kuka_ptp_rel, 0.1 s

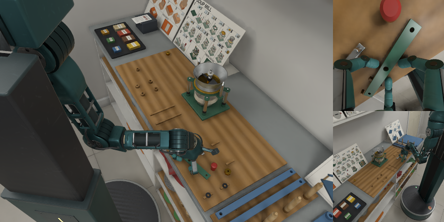R joints 92 4 100 32 -79 126, 125 -365 9, -1 0 -100, -80 60 0, 47, tips 0 -32 137, 28 16 137, -28 16 136. Torso joints 716. Base. Camera -348 -338 864, 65 8 -76, 13 -99 0

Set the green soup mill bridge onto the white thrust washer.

GRIP(40.3)
SET_thumb({thumb_x 0.0, thumb_y 3.7, thumb_z 0.0})
SET_index({index_x -4.4, index_y -2.7, index_z 0.1})
SET_middle({middle_x 4.1, middle_y -2.3, middle_z 0.9})
